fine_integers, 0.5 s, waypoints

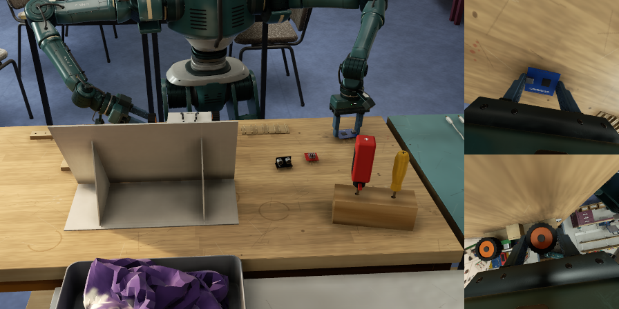R 315 -259 49, 15 87 -48, -99 17 0, 56. L 460 327 17, 0 0 -100, -3 -100 0, 59. Base. Camera 1769 -355 844, -82 20 -54, 24 97 0
31482,-25909,4921,-14029,16696,8371,5646,45955,32708,1704,31402,-444,33,5895,0,0,0

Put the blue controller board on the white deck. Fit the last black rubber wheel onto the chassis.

31497,-25412,4982,-13883,16692,8380,4697,45957,32727,1695,31401,-444,47,4902,14,-2,0
